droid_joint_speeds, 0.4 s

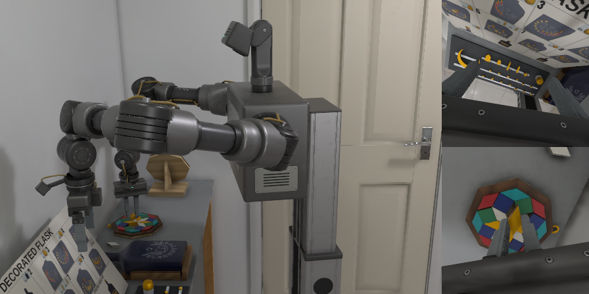R joints 94 34 -119 110 -64 -5 60, 472 -257 74, 0 0 -100, 97 24 0, 20. L joints 113 37 -109 100 -83 17 152, 531 292 270, 0 0 -100, 0 -100 0, 110. Torso joints 820. Base. Camera 309 1408 814, -9 -95 -29, -99 10 -3

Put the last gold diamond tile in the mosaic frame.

[-0.10, 0.04, -0.03, -0.04, 0.06, -0.09, -0.08, 0.87, 0.00, 0.00, 0.00, 0.00, 0.00, 0.00, 0.00, 0.00, 0.000, 0.000, 0.000, 0.000]
